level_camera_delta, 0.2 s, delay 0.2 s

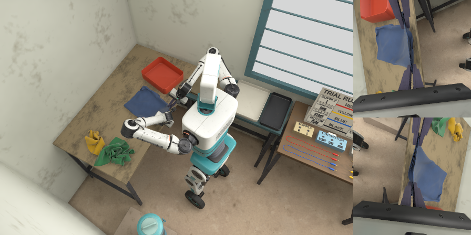R -117 1639 1096, -46 88 5, -79 -44 43, 6. L -187 1641 962, -28 88 38, 80 43 -42, 6. Base. Camera 2596, -4 85 52, 100 4 0

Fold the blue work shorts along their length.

R499458492495500489494 L498457493495500490501 B500500500
